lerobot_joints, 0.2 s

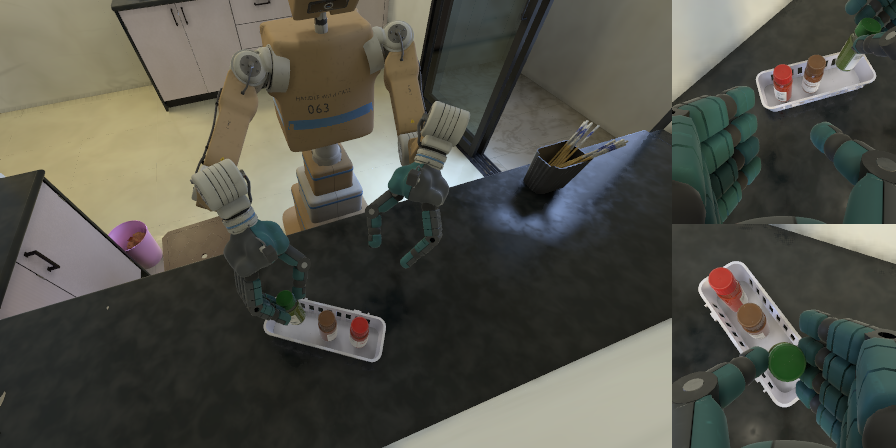R joints 50 38 91 -134 101 -90, 704 -310 1012, 53 18 -83, 32 -95 0, 28, tips 0 -28 179, 43 26 183, 14 26 183, -14 26 183, -43 26 183. L joints 63 0 87 -150 100 -104, 691 -58 1059, 46 -54 -71, -76 -65 0, 56, tips 0 43 180, 43 -40 183, 14 -40 183, -14 -40 183, -43 -40 183. Torso joints 424. Camera 993 -283 1615, -58 18 -80, 33 94 -3
{"right_j1.pos": 50.4, "right_j2.pos": 38.4, "right_j3.pos": 91.0, "right_j4.pos": -134.1, "right_j5.pos": 100.8, "right_j6.pos": -89.6, "right_grip.pos": 18, "right_thumb_x.pos": 0.0, "right_thumb_y.pos": -28.3, "right_thumb_z.pos": 179.2, "right_index_x.pos": 42.7, "right_index_y.pos": 25.8, "right_index_z.pos": 183.3, "right_middle_x.pos": 14.2, "right_middle_y.pos": 25.8, "right_middle_z.pos": 183.4, "right_ring_x.pos": -14.2, "right_ring_y.pos": 25.9, "right_ring_z.pos": 183.4, "right_little_x.pos": -42.7, "right_little_y.pos": 25.7, "right_little_z.pos": 183.3, "left_j1.pos": 62.5, "left_j2.pos": 0.4, "left_j3.pos": 87.5, "left_j4.pos": -150.0, "left_j5.pos": 99.5, "left_j6.pos": -104.2, "left_grip.pos": 36, "left_thumb_x.pos": 0.0, "left_thumb_y.pos": 42.6, "left_thumb_z.pos": 179.8, "left_index_x.pos": 42.7, "left_index_y.pos": -39.5, "left_index_z.pos": 183.4, "left_middle_x.pos": 14.2, "left_middle_y.pos": -39.5, "left_middle_z.pos": 183.4, "left_ring_x.pos": -14.2, "left_ring_y.pos": -39.5, "left_ring_z.pos": 183.4, "left_little_x.pos": -42.7, "left_little_y.pos": -39.5, "left_little_z.pos": 183.4, "t1.pos": 423.5}

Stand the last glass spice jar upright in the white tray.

{"right_j1.pos": 50.4, "right_j2.pos": 38.4, "right_j3.pos": 90.9, "right_j4.pos": -134.0, "right_j5.pos": 100.7, "right_j6.pos": -89.7, "right_grip.pos": 8, "right_thumb_x.pos": 0.0, "right_thumb_y.pos": -3.3, "right_thumb_z.pos": 169.2, "right_index_x.pos": 42.7, "right_index_y.pos": 14.8, "right_index_z.pos": 179.4, "right_middle_x.pos": 14.2, "right_middle_y.pos": 13.8, "right_middle_z.pos": 179.4, "right_ring_x.pos": -14.2, "right_ring_y.pos": 13.9, "right_ring_z.pos": 179.4, "right_little_x.pos": -42.7, "right_little_y.pos": 14.8, "right_little_z.pos": 179.3, "left_j1.pos": 62.5, "left_j2.pos": 0.4, "left_j3.pos": 87.5, "left_j4.pos": -150.0, "left_j5.pos": 99.5, "left_j6.pos": -104.2, "left_grip.pos": 36, "left_thumb_x.pos": 0.0, "left_thumb_y.pos": 43.0, "left_thumb_z.pos": 179.8, "left_index_x.pos": 42.7, "left_index_y.pos": -39.1, "left_index_z.pos": 183.3, "left_middle_x.pos": 14.2, "left_middle_y.pos": -39.1, "left_middle_z.pos": 183.3, "left_ring_x.pos": -14.2, "left_ring_y.pos": -39.9, "left_ring_z.pos": 183.3, "left_little_x.pos": -42.7, "left_little_y.pos": -39.1, "left_little_z.pos": 183.3, "t1.pos": 423.6}
